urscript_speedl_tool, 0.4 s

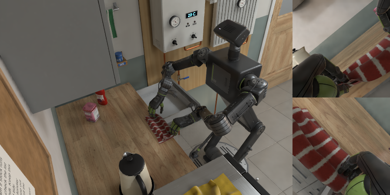R -19 1074 1149, 1 100 1, -79 2 -61, 43, tips 15 19 124, 21 75 125, 4 79 125, -13 76 122, -28 78 109. L 64 1070 981, -55 81 -19, 77 58 26, 0, tips 16 -40 125, 24 -52 126, 3 -53 126, -12 -47 122, -28 -49 110. Base. Camera 2002, -6 62 78, 100 9 0

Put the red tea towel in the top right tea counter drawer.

speedl(in_tool([-0.002, -0.021, 0.003, -0.25, 0.01, 0.00]), a=5) # right
rq_move(99) # right
set_thumb([0.000, -0.016, 0.000]) # right
set_index([0.000, 0.021, 0.000]) # right
set_middle([0.000, 0.020, 0.000]) # right
set_ring([0.000, 0.018, 0.000]) # right
set_little([0.000, 0.018, 0.000]) # right
speedl(in_tool([0.001, 0.001, 0.002, -0.01, 0.02, 0.03]), a=5) # left
rq_move(255) # left
set_thumb([0.000, 0.000, 0.000]) # left
set_index([0.000, 0.000, 0.000]) # left
set_middle([0.000, 0.000, 0.000]) # left
set_ring([0.000, 0.000, 0.000]) # left
set_little([0.000, 0.000, 0.000]) # left
set_base([0.000, 0.000, 0.000])
